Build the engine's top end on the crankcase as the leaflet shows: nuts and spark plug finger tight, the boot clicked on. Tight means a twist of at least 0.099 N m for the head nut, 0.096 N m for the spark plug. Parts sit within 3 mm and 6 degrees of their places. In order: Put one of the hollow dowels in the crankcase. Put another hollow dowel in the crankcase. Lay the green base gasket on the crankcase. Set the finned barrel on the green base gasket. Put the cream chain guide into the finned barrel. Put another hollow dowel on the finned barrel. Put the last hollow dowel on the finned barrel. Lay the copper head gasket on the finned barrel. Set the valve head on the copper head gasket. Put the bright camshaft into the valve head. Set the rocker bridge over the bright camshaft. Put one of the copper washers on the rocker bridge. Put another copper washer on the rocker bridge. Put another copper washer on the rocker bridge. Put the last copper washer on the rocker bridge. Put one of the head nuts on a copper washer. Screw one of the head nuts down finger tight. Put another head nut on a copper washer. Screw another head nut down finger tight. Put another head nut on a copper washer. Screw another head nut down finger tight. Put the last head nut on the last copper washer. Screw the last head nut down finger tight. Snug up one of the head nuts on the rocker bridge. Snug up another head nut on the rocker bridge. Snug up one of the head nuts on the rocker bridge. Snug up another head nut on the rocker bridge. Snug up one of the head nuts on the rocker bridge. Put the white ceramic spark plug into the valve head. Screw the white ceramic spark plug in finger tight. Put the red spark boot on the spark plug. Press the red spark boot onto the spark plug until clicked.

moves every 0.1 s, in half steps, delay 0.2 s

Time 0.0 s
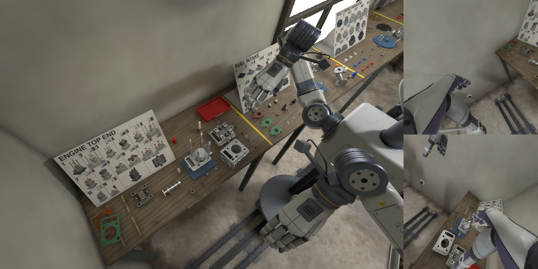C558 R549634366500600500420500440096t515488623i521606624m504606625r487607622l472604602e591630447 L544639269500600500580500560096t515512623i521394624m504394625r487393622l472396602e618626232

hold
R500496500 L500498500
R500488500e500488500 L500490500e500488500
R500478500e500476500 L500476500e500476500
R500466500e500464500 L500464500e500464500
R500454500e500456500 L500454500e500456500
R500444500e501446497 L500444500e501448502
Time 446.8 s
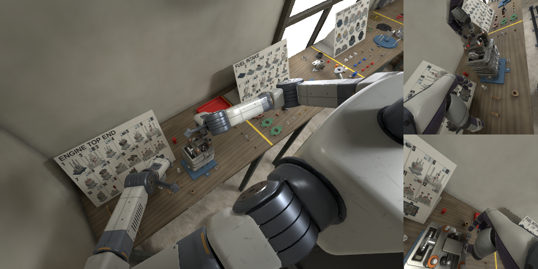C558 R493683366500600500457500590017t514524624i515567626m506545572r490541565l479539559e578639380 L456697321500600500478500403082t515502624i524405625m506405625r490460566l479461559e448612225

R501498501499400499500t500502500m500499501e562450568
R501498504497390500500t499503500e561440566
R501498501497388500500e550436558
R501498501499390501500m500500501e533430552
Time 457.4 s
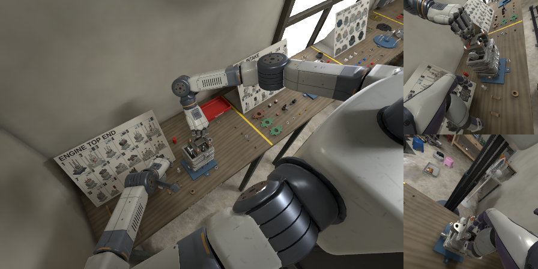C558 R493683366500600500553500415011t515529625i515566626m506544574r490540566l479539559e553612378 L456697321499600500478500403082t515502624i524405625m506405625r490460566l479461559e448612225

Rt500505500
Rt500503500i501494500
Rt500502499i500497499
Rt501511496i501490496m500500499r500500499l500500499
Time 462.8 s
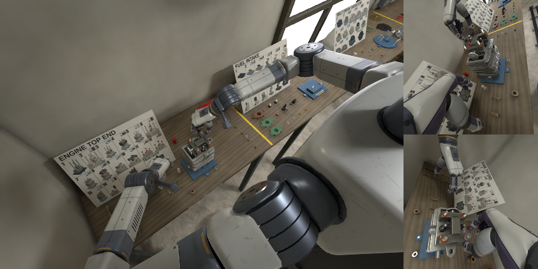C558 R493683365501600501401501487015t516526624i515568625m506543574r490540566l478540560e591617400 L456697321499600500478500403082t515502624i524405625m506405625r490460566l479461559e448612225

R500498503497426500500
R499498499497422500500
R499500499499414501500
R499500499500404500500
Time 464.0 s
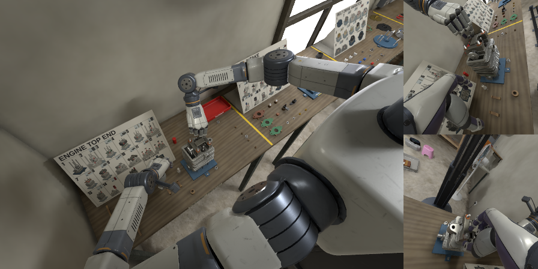C558 R493683366499600499538499407014t515526624i515567625m506543574r490540566l478540560e559613384 L456697321500600500478500403082t515502624i524405625m506405625r490460566l479461559e448612225

hold
R503502503503498500500
R501500501
R500500500
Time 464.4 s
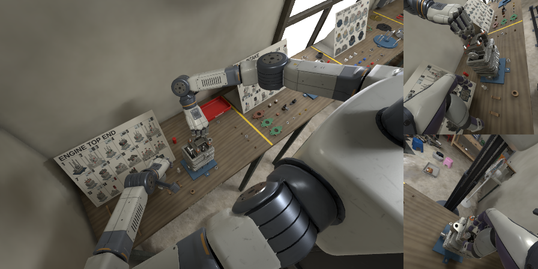C558 R493683366500600499553499415015t515526624i515567625m506543574r490540566l478540560e552612378 L456697321500600500478500403082t515502624i524405625m506405625r490460566l479461559e448612225

Rt500505500i500495500
hold
Rt499505500i500495500
Rt499505500i500495500
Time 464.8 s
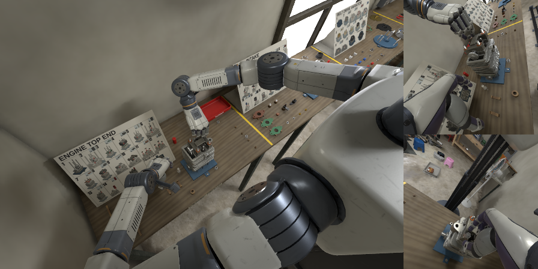C558 R493683366500600500554500416013t516527625i515567625m506543574r490540566l478540560e552612379 L456697321500600500478500403082t515502624i524405625m506405625r490460566l479461559e448612225

Rt500505500i501495500
Rt500505500i501495500
Rt500505500i500499500
Rt501506498i501492498
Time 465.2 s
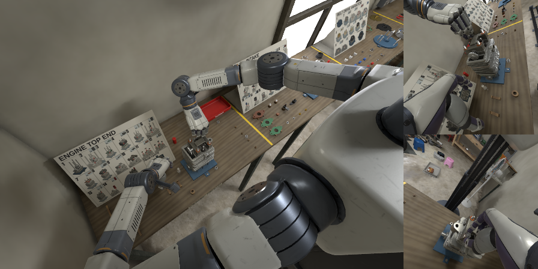C558 R493683366500600500554500416003t515534625i516560626m506544574r490540566l478540560e552612379 L456697321500600500478500403082t515502624i524405625m506405625r490460566l479461559e448612225

Rt502519493i503480492m500500497r500500498l501500498
Rt503530485i506469484r500500497
R500500500500504500500t504533483i507466481m500500497l501500497
R500500500500522500500t504533483m500500497r500500497
R501500501500544500500m500500497r500500497l500500498
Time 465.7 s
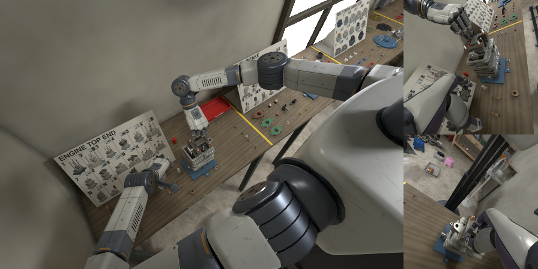C558 R493683366500600500554500416000t515536624i516559626m506544573r490540565l479540559e552612379 L456697321500600500478500403082t515502624i524405625m506405625r490460566l479461559e448612225

R501502501499574501500m500500497l500500498
R500502500499598501500m500500497r500500497l500500498e589514567
R500500500499612501500e605512572
R499500501500614500500i506467482m500500497r500501497l500501498e606506565
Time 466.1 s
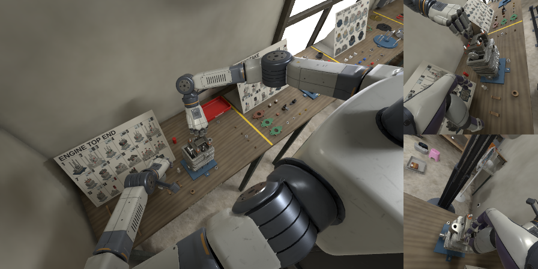C558 R493683366500600501530501405000t514537624i516558625m506544569r490540561l479540555e559613384 L456697321500600500478500403082t515502624i524405625m506405625r490460566l479461559e448612225

R499500501500614500500e601500556
R499500501500612503500t509533483m500500497l500501498e587486544
R499500501500600503500t509530485m500501498r500501499l500501498e567474535
R498500504500588503500t510529486m500501498e545470526
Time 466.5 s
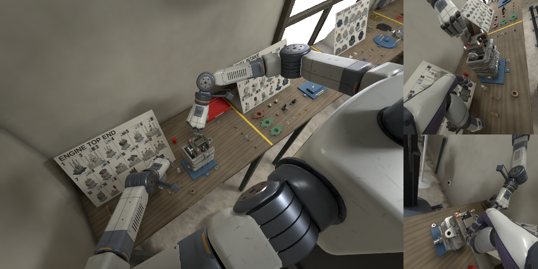C558 R493683366501600501459501409000t511540623i517554624m506544565r490541558l479540553e577615396 L456697321500600500478500403082t515502624i524405625m506405625r490460566l479461559e448613225

R504506504499578499500i505473484r500501499l500501499e534496515
R510510507500578497500t508513493i504478487r500501499e542538501
R513512505500580497500t508513493r500501499e547586480
R513512505501582499500e540608461
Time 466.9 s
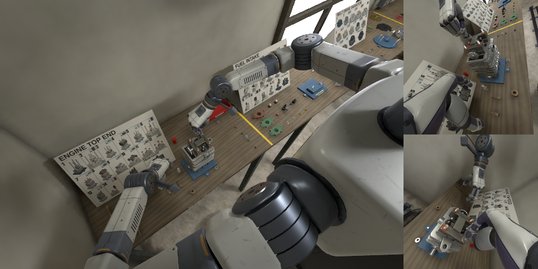C558 R491682365499600500414499449000t510555617i518546621m506545563r490542556l479542551e587610402 L456697321500600500478500403082t515502624i524405625m506405625r490460566l479461559e448612225

R514512506501574499500e528592460
R514512506503562497500
R511512506502538496500i504478486
hold
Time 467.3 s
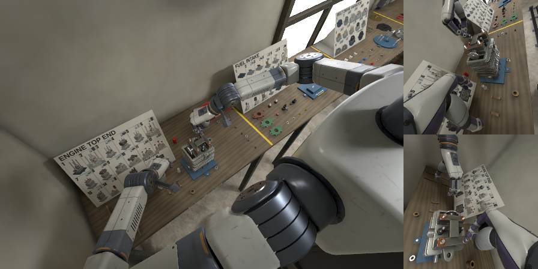C558 R491682365498600499400498497000t510555617i518547622m506545563r490543556l479542551e594626397 L456697321500600500478500403082t515502624i524405625m506405625r490460566l479461559e448612225

hold
hold
hold
Rt507508496i503483490m500499501r500500501l500500501
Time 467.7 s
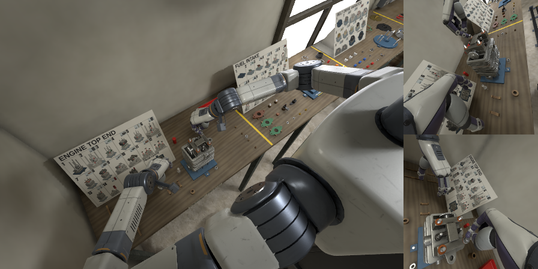C558 R491682365498600499401498513000t510555617i518546622m506545563r490543556l479542551e594630394 L456697321500600500478500403082t515502624i524405625m506405625r490460566l479461559e448612225

R514510506t506492503i500499498m500501503r500499505l500498504
Rt503475507i497517503m500497507r500498508
Rt503471507i497522504m500499506r500500507l500497506
Ri497521503m500500506r500499505l500499505
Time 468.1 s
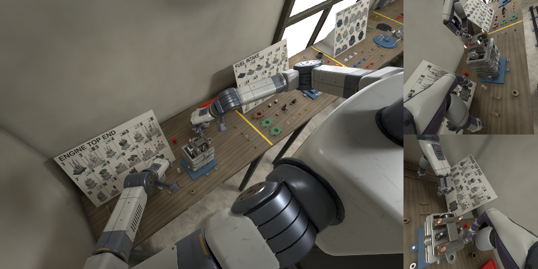C558 R492682365498600499401498513000t510552618i518548622m506546565r490542559l479541553e594630394 L456697321500600500478500403082t515502624i524405625m506405625r490460566l479461559e448612225

Rt505475506i498513502m500500502r500499503
Rt505477505i499503500m500500502l500500502
Rt505475505m500500502
Rt505473505
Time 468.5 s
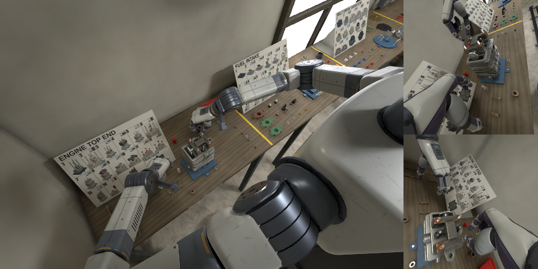C558 R492681366498600499401498514002t512540620i515569625m506544571r490541565l479539559e594630395 L456697321499600500478500403082t515502624i524405625m506405625r490460566l479461559e448612225

Rt505471504m500500502
Rt500493501
R500500500t498508499
Rt497512499
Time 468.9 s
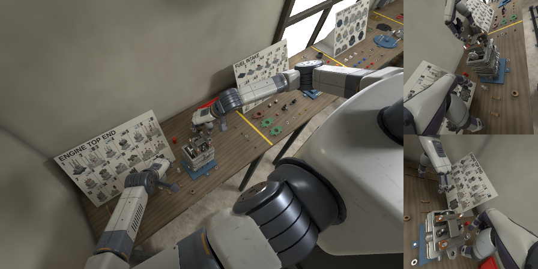C558 R493683366500600500401500514030t518512625i515569625m506544573r490540566l479539560e595630394 L456697321500600500478500403082t515502624i524405625m506405625r490460566l479461559e448612225

hold
hold
hold
R501500501
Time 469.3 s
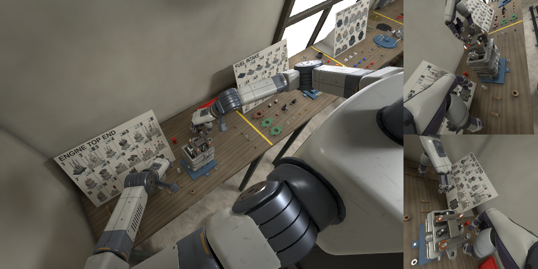C558 R493683366500600500401500514019t515523624i515569625m506544574r490540566l479539560e595630394 L456697321500600500478500403082t515502624i524405625m506405625r490460566l479461559e448612225

hold
Ri500499500
Rt500503499i500496499
Rt501514497i502485497m500500498r500500498l500501498
Rt501505499i501495499m500499500r499500500l501500500
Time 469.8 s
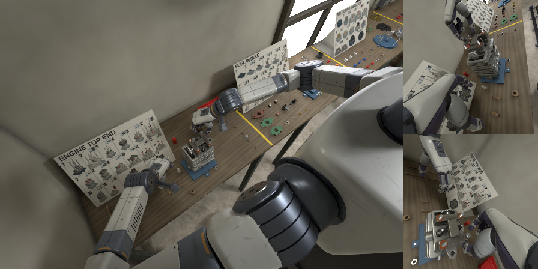C558 R493683366500600500401500513018t515524624i515569625m506544574r490540566l479539560e595630394 L456697321500600500478500403082t515502624i524405625m506405625r490460566l479461559e448612225

Rt501513497i502487497m500500498r500500498l500500498
Rt499495502i499507502m500500502r500500501l500500501
Rt499494502
R500500500500488500500t499492502i498509502
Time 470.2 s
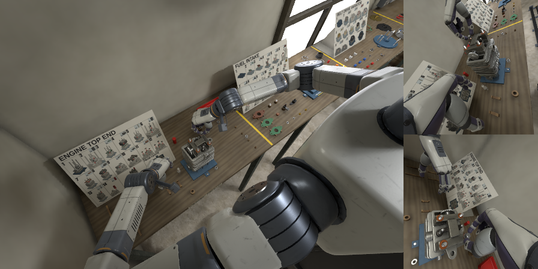C558 R493683366500600500401500513004t516533622i516560624m507543573r490540565l479539559e595630394 L456697321500600500478500403082t515502624i524405625m506405625r490460566l479461559e448612225

R500498500500470500500t500497500i499503500
R500498500500446500500
R500500500500426500500t500501500i500499500
R500500500500416500500
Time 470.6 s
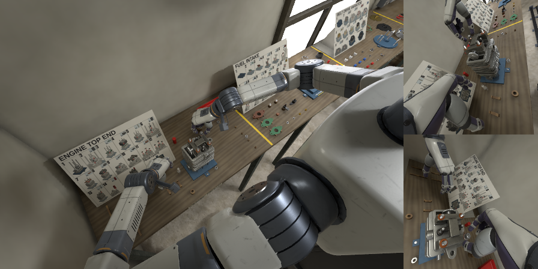C558 R493683366500600500400500506014t515526624i515567626m507544575r490540566l479539559e595629395 L456697321500600500478500403082t515502624i524405625m506405625r490460566l479461559e448612225

R499500501500414500500e467450515
R497500500500414500500
R497500500500408500500
R499502499497402500500
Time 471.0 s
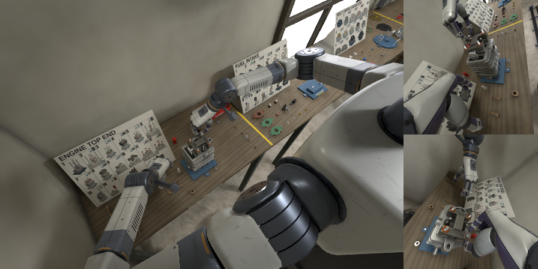C558 R493683366501600501407501463013t515527624i515567626m507544575r490540566l479539559e591620399 L456697321499600500478500403082t515502624i524405625m506405625r490460566l479461559e448612225

R499502499497410500500
R499502499499428501500
R499500499500454500500
R500500500500478500500
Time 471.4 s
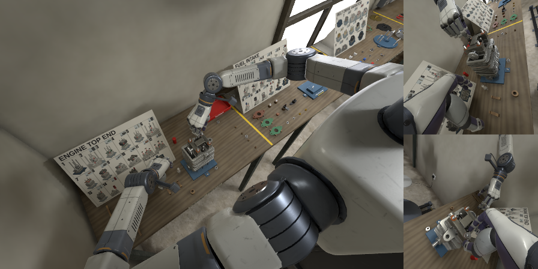C558 R493683366500600500450500413013t515527624i515567626m507544575r490540566l479539559e581619396 L456697321499600500478500403082t515502624i524405625m506405625r490460566l479461559e448612225

hold
hold
hold
Rt500505500i501493500
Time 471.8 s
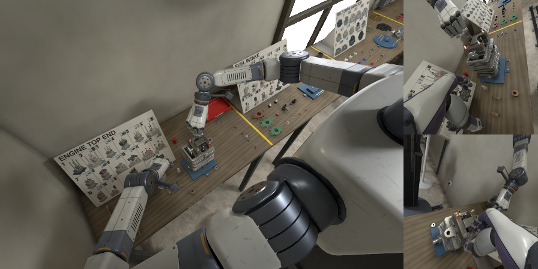C558 R493683366500600500469500405013t515527624i515567626m507544575r490540566l479539559e576619393 L456697321500600500478500403082t515502624i524405625m506405625r490460566l479461559e448612225

R500500500
Rt500505500i501493500
Rt500504500i500493500
Rt500504500i500493500
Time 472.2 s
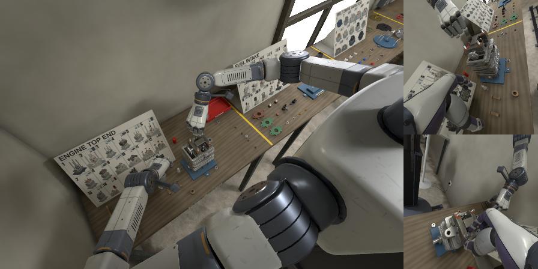C558 R493683366500600500469500405007t515531624i516562626m507544575r490540566l479539559e576619393 L456697321500600500478500403082t515502624i524405625m506405625r490460566l479461559e448612225

Rt500505500i500499499
R501502501500504500500t500505500
R501504501500514500500t500502499i500497499
R500502500500528500500t501506497i502488497m500500498r500500499l500500499e525498515
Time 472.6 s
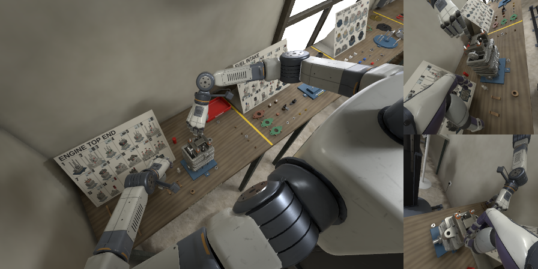C558 R493683366500600500469500405000t515535625i516556626m507544575r490540566l478539559e576619393 L456697321499600500478500403082t515502624i524405625m506405625r490460566l478461559e448612225

R500502500500546500500t501513495i503482494m500500497r500500497l500500497e538496519
R501502501500554500500t502516494i504480492m500500497l501500497
R500502503500550500500i503482493m500500497r500500497
R500502503500538500500m500500497r500500497l501501498
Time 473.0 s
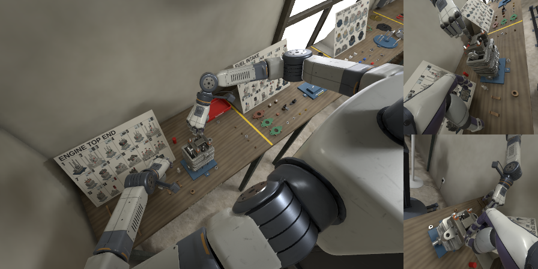C558 R493683366500600500454500411000t515537624i516554625m507544573r490540565l478539558e580619395 L456697321500600500478500403082t515502624i524405625m506405625r490460566l478461559e448612225

R500502503500522500500m500500497l500500498
Rm500500497r500500497l500500498
Rt504512496i499483492m500500497r500501497l500500498
Ri499485493m500500497l500501498
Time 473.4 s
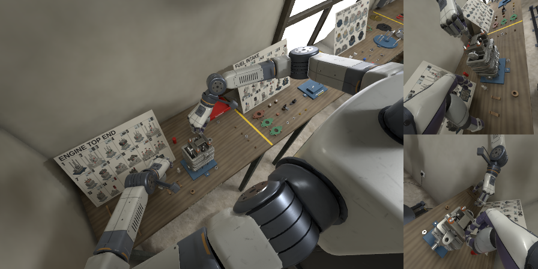C558 R493683366500600500432500426000t512540623i521552626m507544569r490540561l479540555e586618398 L456697321499600500478500403082t515502624i524405625m506405625r490460566l478461559e448612225

hold
Rt504514495m500500497r500501498l500501498
hold
hold
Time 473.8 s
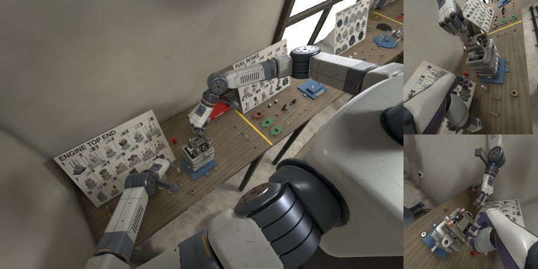C558 R493681365500600500432500427000t513539623i517548624m507544566r490541558l479540553e586618398 L456697321499600500478500403082t515502624i524405625m506405625r490460566l479461559e448612225

Rm500501498r500501499l500501499
Rm500501499
R500514511t504511496i502491496m500500501r500501500l500500501
R500510508t503502499i500502499m500499505r500498503l500499503
Rt502492501i498514501m500500506r500498506l501498507
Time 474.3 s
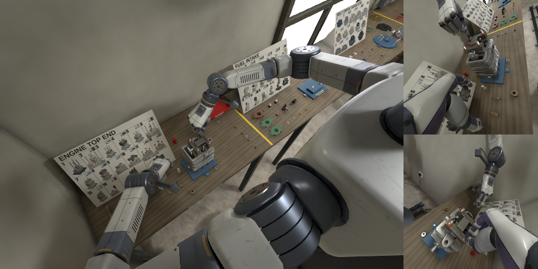C558 R493681365500600500432499427000t513539623i517549624m507545563r490543556l479542551e586618398 L456697321499600500478500403082t515502624i524405625m506405625r490460566l479461559e448612225

R501512507t501488501i497517501m500499508r500498509l500499504
R500512506t501486502i497519502m500498505
R503514503t500485502i499509500m500499504l500500502
R500508500t501493501i500502500l500499503
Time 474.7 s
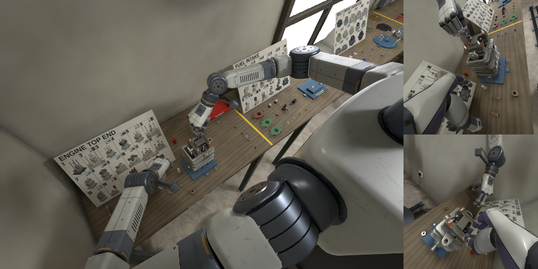C558 R493682366500600500432500427003t515535623i516562625m507544571r490540564l479540557e586618398 L456697321500600500478500403082t515502624i524405625m506405625r490460566l479461559e448612225

Rt500500499m499501502
Rt500503500
Ri500499500
hold
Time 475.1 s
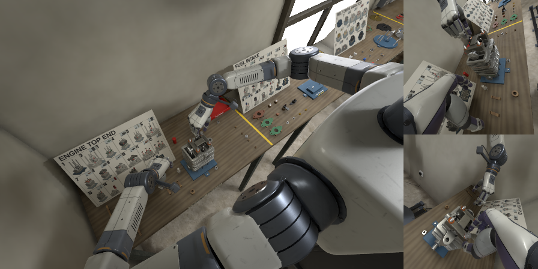C558 R493683366500600500432500427016t515525624i515568625m506543573r490540566l479539559e586619398 L456697321500600500478500403082t515502624i524405625m506405625r490460566l479461559e448612225

hold
Rt500501500
Rt500505500i500496500
hold
Rt500505500i500496500
Rt499503500i500496500
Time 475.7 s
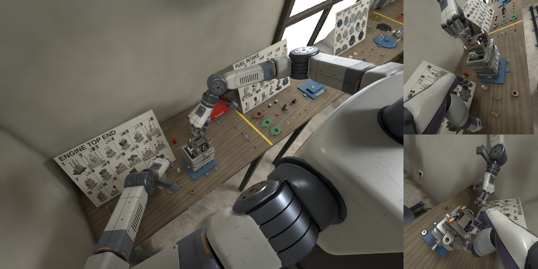C558 R493683366500600500432500427011t516529625i515566625m506543574r490540566l479539559e586619398 L456697321500600500478500403082t515502624i524405625m506405625r490460566l479461559e448612225

Rt499500500i500499500
Rt500508498i501493498m500500499r500500499l500500499
Rt501516494i502486494m500500497r500500497l500500497
Rt502522492i503481493l501500497
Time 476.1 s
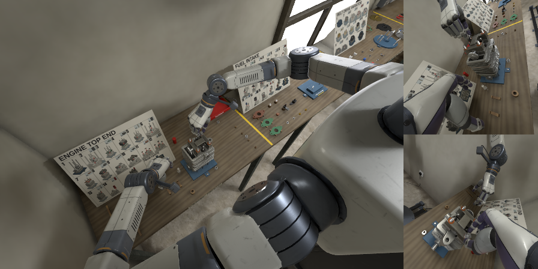C558 R493683366500600500432500427005t515533625i516562625m506544574r490540566l479539559e586619398 L456697321500600500478500403082t515502624i524405625m506405625r490460566l479461559e448612225

Rt502516494i502487495m500500497r500500497
Rt502516494i502488496m500500497r500500497l501501498
Rt503515495m500500497l500500498
Rt503514495i502489496m500500497r500500497l500500498
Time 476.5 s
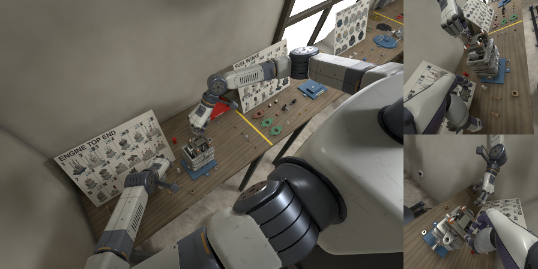C558 R493683366500600500432500427000t514539623i517555623m506544571r490540563l479539556e586619398 L456697321500600500478500403082t515502624i524405625m506405625r490460566l478461559e448612225

Ri502490496m500500497l500500498
Rt503510496i501493497m500500497r500501497l500501498
Rt502507498i500496499m500500497l500501498
R500502500500504500500t503504499i500499500m500500497
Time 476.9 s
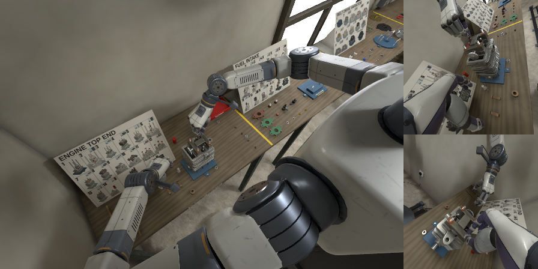C558 R493683366500600500432500427000t514539623i517555623m506544567r490540559l479539554e586619398 L456697321499600500478500403082t515502624i524405625m506405625r490460566l478461559e448612225

R500502500500526500500t501505499i500498500r499501499l500501499
R501500499500542500500t501504499i500498499m500501499
R501500499500536500500i500499499r500501500l500501500e517490512
Rt501503500i500501500m500500502r500500502l500500501e507492507
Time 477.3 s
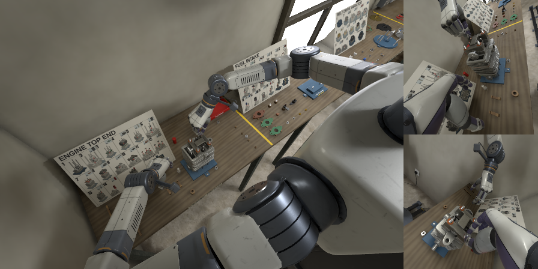C558 R493683366500600500425500434000t515537624i516556624m506544564r490542557l479541552e587619398 L456697321500600500478500403082t515502624i524405625m506405625r490460566l478461559e448612225

Rt502502500m500499503r500500503l500499502
Rt501504499i500497500l500499502
Rt501502499i500498500
Rt501503499i500499500m500500501l500500501
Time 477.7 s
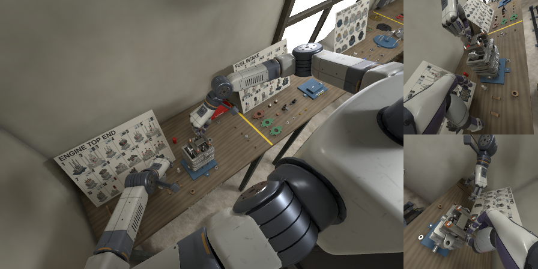C558 R493683366500600500418500442000t515537624i516557624m506544566r490542559l479541553e589617400 L456697321500600500478500403082t515502624i524405625m506405625r490460566l479461559e448612225

Rt501501500i500501500m500500502r500499501l500500501
Rr500499502l500500502
R500498500t501500500i500501500m500500503r500499502
Ri500501500r500500502l500499502
R500496500m500500502r500500502
Rm500500502l500499502
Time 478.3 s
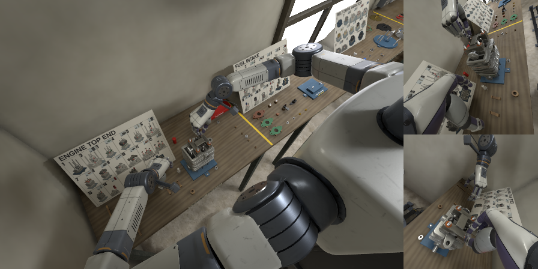C558 R493683366500600500418500442000t515537624i516558625m506544569r490541561l479540556e589617400 L456697321499600500478500403082t515502624i524405625m506405625r490460566l479461559e448612225

hold
Rt500503500i500499500m500499500
R499500499t500503499i500498500m500500498r500500499l500501499
Rl500501498
Rt500502499
Rt500501500i500501500
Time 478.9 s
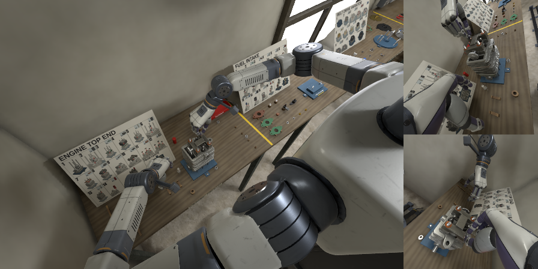C558 R493683366500600500418500442000t515537624i516558625m506544571r490541563l478540557e589617400 L456697321500600500478500403082t515502624i524405625m506405625r490460566l479461559e448612225

R500500500500516500500m500500501l501500501
R499500501500544500500r500500501
R499500501499548501500m500500502
R500498500500530503500r500500501l500499501
Rr500500501
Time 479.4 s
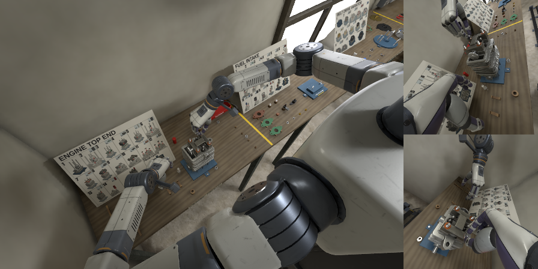C558 R493683366501600500412501452000t515536624i516558625m506544571r490541563l479540557e590617400 L456697321500600500478500403082t515502624i524405625m506405625r490460566l479461559e448612225

Rt501501500m500500501
Rl500500501
Rr500500501
hold
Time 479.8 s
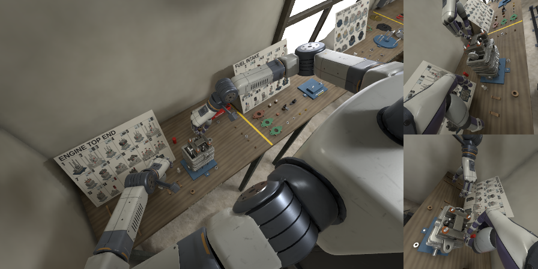C558 R493682366499600500407499464000t515536624i516559625m506544572r490541564l479539558e592617401 L456697321500600500478500403082t515502624i524405625m506405625r490460566l479461559e448612225

R500502500
hold
hold
R500502500
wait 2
Rt500501500
Rt500501500
Rt500499500i500501500
Rt500496500i500504500
Rt500493500i500506500
Rt500493500i499505500m500500501r500500501
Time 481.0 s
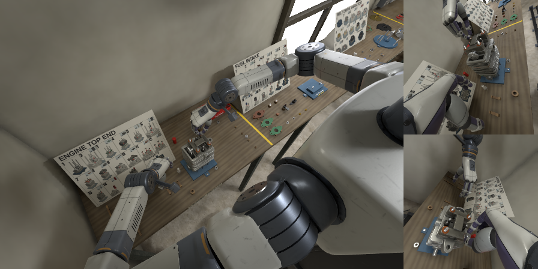C558 R493683366499600500407500464002t515535625i516560625m506544573r490541565l479539559e592617401 L456697321500600500478500403082t515502624i524405625m506405625r490460566l479461559e448612225

Rl500500501
Rm500500501
R501500499500506500500t500500499
R501500499499530499500r500499500
